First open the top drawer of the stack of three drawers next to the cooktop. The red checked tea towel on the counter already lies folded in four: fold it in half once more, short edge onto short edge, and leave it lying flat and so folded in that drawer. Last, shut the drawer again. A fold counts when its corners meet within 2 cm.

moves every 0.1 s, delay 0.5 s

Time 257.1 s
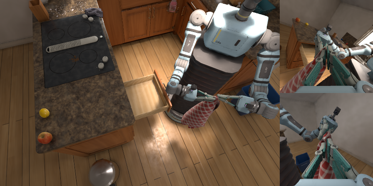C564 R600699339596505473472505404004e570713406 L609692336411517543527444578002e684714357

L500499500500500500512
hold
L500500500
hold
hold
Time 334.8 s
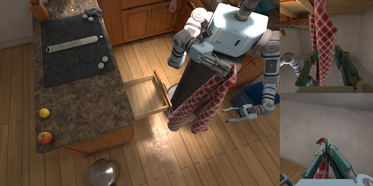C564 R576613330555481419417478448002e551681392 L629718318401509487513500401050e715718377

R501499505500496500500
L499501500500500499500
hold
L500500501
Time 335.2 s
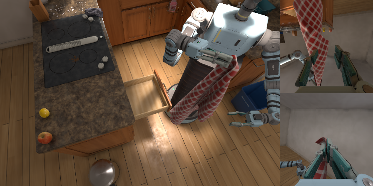C564 R579613339575482437434476429002e545679395 L634718313400508503497500400050e711714367

hold
L500500500
hold
R500500500
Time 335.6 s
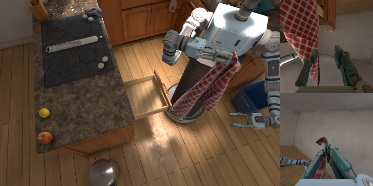C564 R579613342580482443441475423002e544678396 L635718312401508508492500400050e709713364

hold
hold
hold
hold
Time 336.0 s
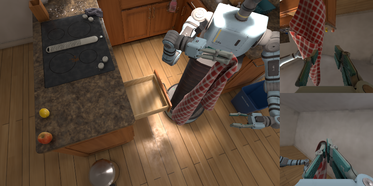C564 R580613342580482443441475423002e544678396 L635718312401508508492500400050e709713364

hold
hold
hold
hold
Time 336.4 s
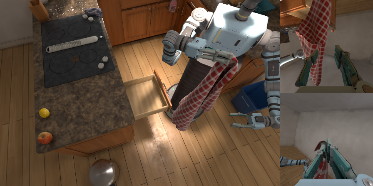C564 R579613342580482443441475423002e544678396 L635718312401508508492500400049e709713364

hold
hold
hold
hold
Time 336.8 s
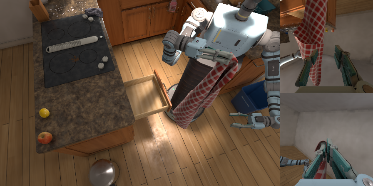C564 R579613342580482443441475423002e544678396 L635718312401508508492500400049e709713364

hold
hold
hold
hold
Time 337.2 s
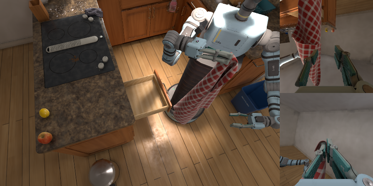C564 R580613342580482443441475423002e544678396 L635718312401508508492500400050e709713364

hold
hold
hold
hold
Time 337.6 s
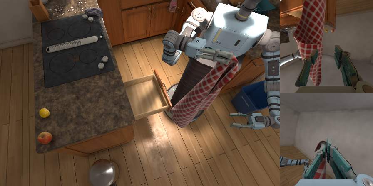C564 R579613342580482443441475423002e544678396 L635718312401508508492500400050e709713364

hold
hold
hold
hold
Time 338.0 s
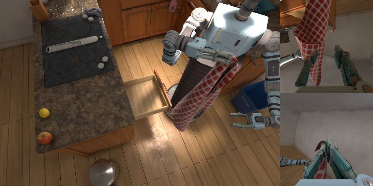C564 R579613342580482443441475423002e544678396 L635718312401508508492500400049e709713364

hold
hold
hold
hold
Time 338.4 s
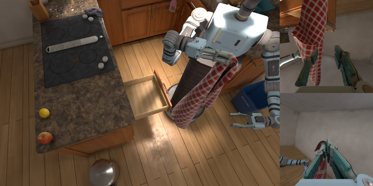C564 R579613342580482443441475423002e544678396 L635718312401508508492500400050e709713364

hold
hold
hold
hold
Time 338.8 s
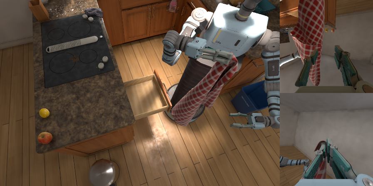C564 R579613342580482443441475423002e544678396 L635718312401508508492500400050e709713364

hold
hold
hold
hold
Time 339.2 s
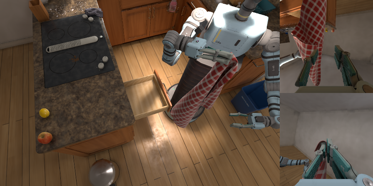C564 R579613342580482443441475423002e544678396 L635718312401508508492500400049e709713364

hold
hold
hold
hold
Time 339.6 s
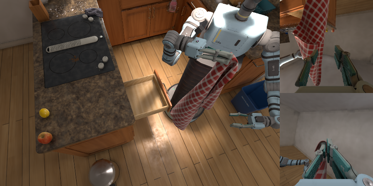C564 R579613342580482443441475423002e544678396 L635718312401508508492500400050e709713364

hold
hold
hold
hold
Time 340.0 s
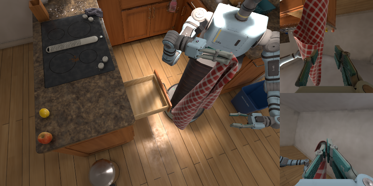C564 R579613342580482443441475423002e544678396 L635718312401508508492500400050e709713364

hold
hold
hold
hold
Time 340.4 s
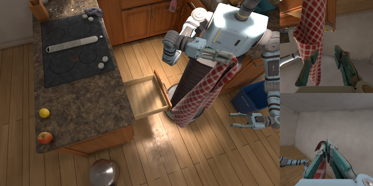C564 R579613342580482443441475423002e544678396 L635718312401508508492500400050e709713364

hold
hold
hold
hold
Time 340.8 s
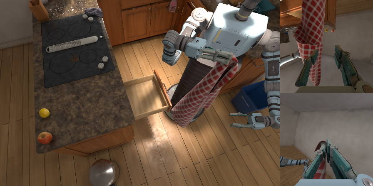C564 R579613342580482443441475423002e544678396 L635718312401508508492500400050e709713364

hold
hold
hold
hold
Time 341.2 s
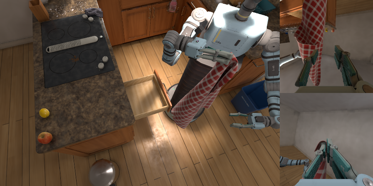C564 R579613342580482443441475423002e544678396 L635718312401508508492500400049e709713364

hold
hold
hold
hold
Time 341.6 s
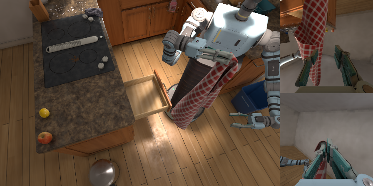C564 R579613342580482443441475423002e544678396 L635718312401508508492500400049e709713364

hold
hold
hold
hold
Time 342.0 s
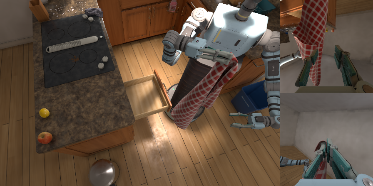C564 R579613342580482443441475423002e544678396 L635718312401508508492500400050e709713364

hold
hold
hold
hold
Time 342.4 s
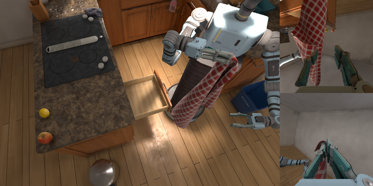C564 R579613342580482443441475423002e544678396 L635718312401508508492500400049e709713364

hold
hold
hold
hold
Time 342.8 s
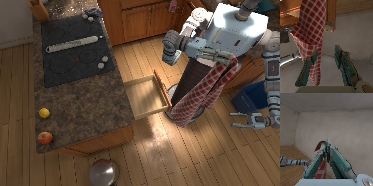C564 R579613342580482443441475423002e544678396 L635718312401508508492500400050e709713364

hold
hold
hold
hold
hold
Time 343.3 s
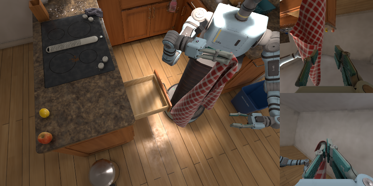C564 R579613342580482443441475423002e544678396 L635718312401508508492500400049e709713364

hold
hold
hold
hold
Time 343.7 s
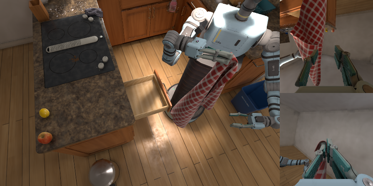C564 R579613342580482443441475423002e544678396 L635718312401508508492500400049e709713364

hold
hold
hold
hold
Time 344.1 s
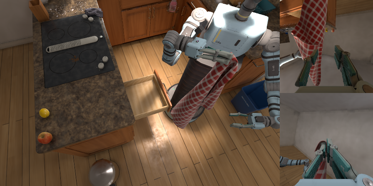C564 R579613342580482443441475423002e544678396 L635718312401508508492500400049e709713364

hold
hold
hold
hold
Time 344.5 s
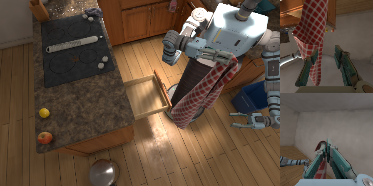C564 R579613342580482443441475423002e544678396 L635718312401508508492500400050e709713364

hold
hold
hold
hold
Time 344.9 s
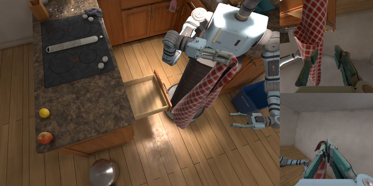C564 R579613342580482443441475423002e544678396 L635718312401508508492500400049e709713364

hold
hold
hold
hold
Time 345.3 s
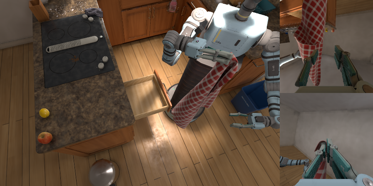C564 R579613342580482443441475423002e544678396 L635718312401508508492500400050e709713364

hold
hold
hold
hold
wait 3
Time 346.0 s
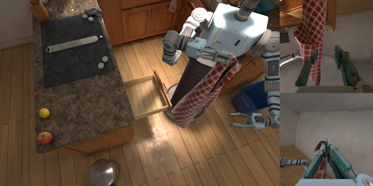C564 R579613342580482443441475423002e544678396 L635718312401508508492500400050e709713364

hold
hold
hold
hold
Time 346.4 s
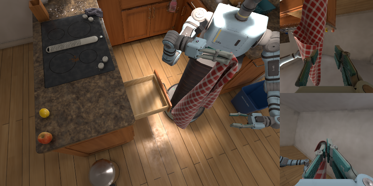C564 R579613342580482443441475423002e544678396 L635718312401508508492500400049e709713364

hold
hold
hold
hold
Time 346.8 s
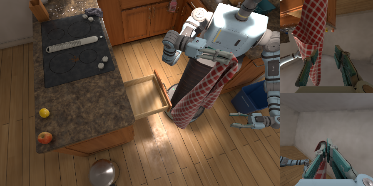C564 R579613342580482443441475423002e544678396 L635718312401508508492500400049e709713364

hold
R500500500496502504500
R501500499492505508500
R501500499489507510500
R500500500487507510500
R500500499487507511500
R500500499487508512500
R500500499487508511500
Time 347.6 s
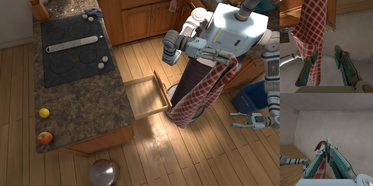C564 R580613342580483442440470426002e544678396 L635718312401508508492500400049e709713364

R500500499487508511500
R499499499487508511500
R499499499488508511500
R500499500489506509500
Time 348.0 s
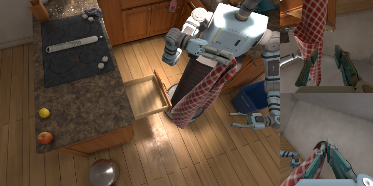C564 R580613341576484437439448440002e544679396 L635718312401508508492500400049e709713364

R500500500491505508500
R500500500494503505500
hold
hold
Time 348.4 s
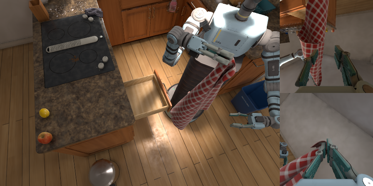C564 R579613341571484431443428459002e545680396 L635718312401508508492500400050e709713364

hold
hold
hold
hold
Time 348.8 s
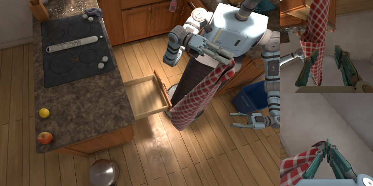C564 R579613340568482429448419471002e546681396 L635718312401508508492500400049e709713364

hold
hold
hold
hold
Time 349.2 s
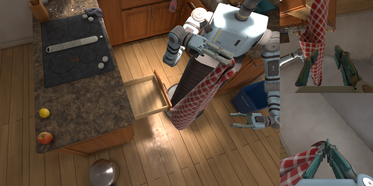C564 R579613340568482429448419471002e546681396 L635718312401508508492500400050e709713364

hold
hold
hold
hold
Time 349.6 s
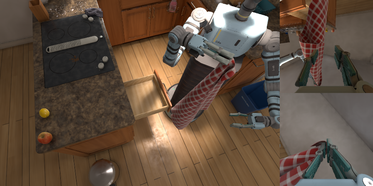C564 R579613340568482429448419471002e546681396 L635718312401508508492500400050e709713364

hold
hold
hold
hold
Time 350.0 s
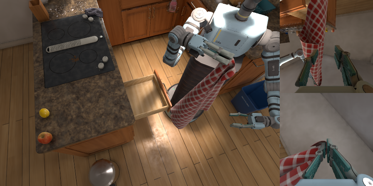C564 R579613340568482429448419471002e546681396 L635718312401508508492500400050e709713364

hold
hold
hold
hold
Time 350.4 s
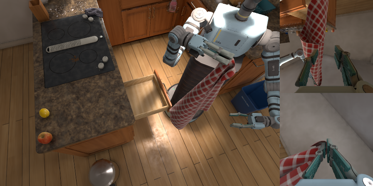C564 R579613340568482429448419471002e546681396 L635718312401508508492500400049e709713364

hold
hold
hold
hold
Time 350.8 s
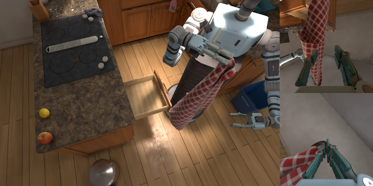C564 R579613340568482429448419471002e546681396 L635718312401508508492500400050e709713364

hold
hold
hold
hold
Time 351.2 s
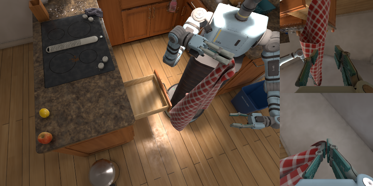C564 R579613340568482429448419471002e546681396 L635718312401508508492500400050e709713364

hold
hold
hold
hold
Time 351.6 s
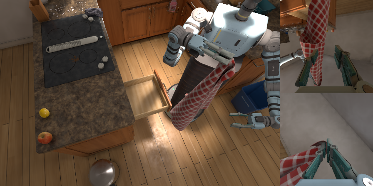C564 R579613340568482429448419471002e546681396 L635718312401508508492500400050e709713364

hold
hold
hold
hold
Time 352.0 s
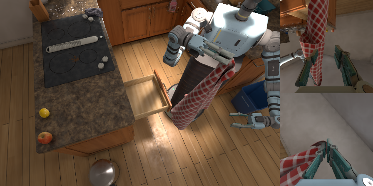C564 R579613340568482429448419471002e546681396 L635718312401508508492500400050e709713364

hold
hold
hold
hold
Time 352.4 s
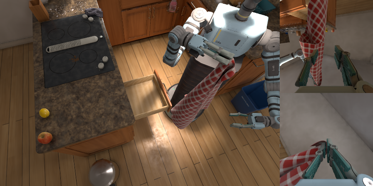C564 R579613340568482429448419471002e546681396 L635718312401508508492500400050e709713364

hold
hold
hold
hold
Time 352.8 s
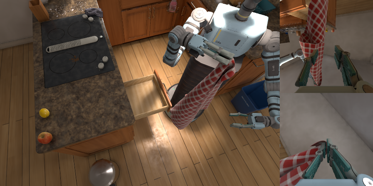C564 R579613340568482429448419471002e546681396 L635718312401508508492500400049e709713364

hold
hold
hold
hold
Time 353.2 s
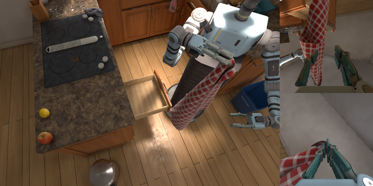C564 R579613340568482429448419471002e546681396 L635718312401508508492500400050e709713364

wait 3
R500499500 L500499500
Re500500498 Le502503500
hold
R500500501500501500500e499501497 Le504508499
